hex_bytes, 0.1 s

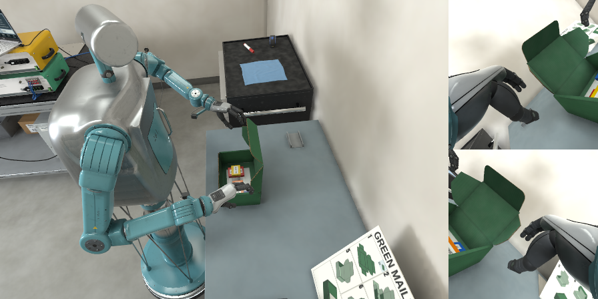R -20 823 585, 55 79 29, 72 -62 32, 62, tips 15 8 124, 21 84 125, 4 87 125. L -25 826 991, 56 76 -31, -69 64 34, 62, tips 15 -7 125, 21 -84 126, 4 -85 125. Base. Camera 988, -7 70 71, 100 9 0

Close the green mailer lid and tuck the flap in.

7F380F7EF8668607E968580078D80080385A8008008188007F07ED7E779C84E81782480C7647F37FF87D7F38008397F4800800800
